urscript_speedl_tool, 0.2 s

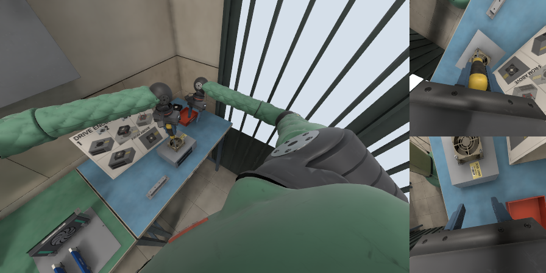R -71 606 654, -25 91 -34, -81 0 58, 60. L -167 508 453, 0 100 0, -98 0 22, 29. Base. Head -38 50. Camera 769, 0 77 64, 100 0 0

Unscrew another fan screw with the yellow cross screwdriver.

speedl(in_tool([0.000, 0.000, 0.000, 0.00, 0.00, 0.00]), a=5) # right
rq_move(117) # right
speedl(in_tool([0.001, -0.001, 0.030, 0.00, 0.00, 0.00]), a=5) # left
rq_move(255) # left
set_base([0.000, 0.000, 0.00])
set_head([0.00, 0.00])
